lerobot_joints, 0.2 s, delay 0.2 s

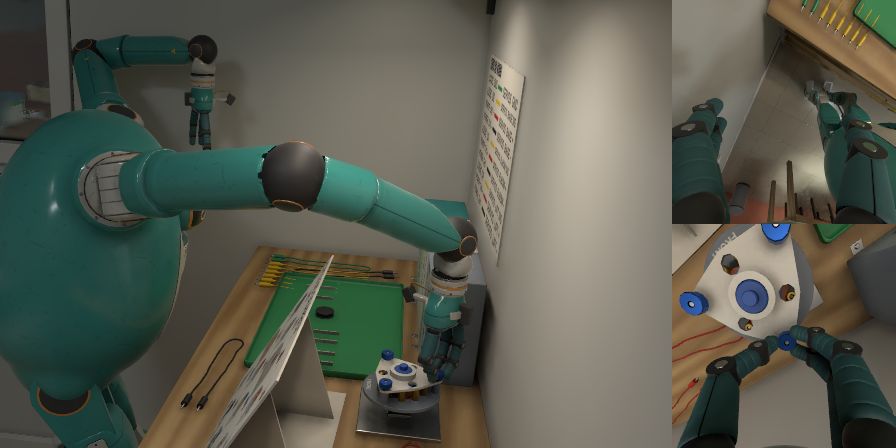R joints 106 79 -117 78 -65 65 158, 505 -461 98, 0 0 -100, 85 53 0, 10, tips 0 -14 145, 12 14 146, -12 14 146. L joints 85 122 -50 132 -56 95 -53, 253 375 298, 0 0 -100, 0 -100 0, 126, tips 0 75 145, 12 -74 147, -12 -74 147. Torso joints 472. Base. Camera -51 -1385 691, 34 89 -31, 94 -34 7
{"right_j1.pos": 105.9, "right_j2.pos": 79.2, "right_j3.pos": -116.6, "right_j4.pos": 78.1, "right_j5.pos": -64.6, "right_j6.pos": 65.1, "right_j7.pos": 158.1, "right_grip.pos": 8, "right_thumb_x.pos": 0.0, "right_thumb_y.pos": -13.6, "right_thumb_z.pos": 144.8, "right_index_x.pos": 11.5, "right_index_y.pos": 14.1, "right_index_z.pos": 146.2, "right_middle_x.pos": -11.5, "right_middle_y.pos": 13.8, "right_middle_z.pos": 145.9, "left_j1.pos": 84.6, "left_j2.pos": 122.3, "left_j3.pos": -49.5, "left_j4.pos": 132.1, "left_j5.pos": -55.9, "left_j6.pos": 95.3, "left_j7.pos": -53.0, "left_grip.pos": 100, "left_thumb_x.pos": 0.0, "left_thumb_y.pos": 75.1, "left_thumb_z.pos": 145.4, "left_index_x.pos": 11.5, "left_index_y.pos": -74.0, "left_index_z.pos": 146.6, "left_middle_x.pos": -11.5, "left_middle_y.pos": -74.0, "left_middle_z.pos": 146.6, "t1.pos": 471.6, "forward.pos": 0.0, "left.pos": 0.0, "turn_left.pos": 0.0}

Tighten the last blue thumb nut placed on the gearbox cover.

{"right_j1.pos": 103.9, "right_j2.pos": 79.8, "right_j3.pos": -113.1, "right_j4.pos": 78.2, "right_j5.pos": -66.7, "right_j6.pos": 66.2, "right_j7.pos": 133.1, "right_grip.pos": 11, "right_thumb_x.pos": 0.0, "right_thumb_y.pos": -16.3, "right_thumb_z.pos": 145.0, "right_index_x.pos": 11.5, "right_index_y.pos": 16.2, "right_index_z.pos": 146.2, "right_middle_x.pos": -11.5, "right_middle_y.pos": 15.9, "right_middle_z.pos": 146.1, "left_j1.pos": 84.6, "left_j2.pos": 122.3, "left_j3.pos": -49.6, "left_j4.pos": 132.1, "left_j5.pos": -55.9, "left_j6.pos": 95.3, "left_j7.pos": -53.0, "left_grip.pos": 100, "left_thumb_x.pos": 0.0, "left_thumb_y.pos": 75.1, "left_thumb_z.pos": 145.4, "left_index_x.pos": 11.5, "left_index_y.pos": -74.0, "left_index_z.pos": 146.6, "left_middle_x.pos": -11.5, "left_middle_y.pos": -74.0, "left_middle_z.pos": 146.6, "t1.pos": 471.7, "forward.pos": 0.0, "left.pos": -0.1, "turn_left.pos": 0.0}
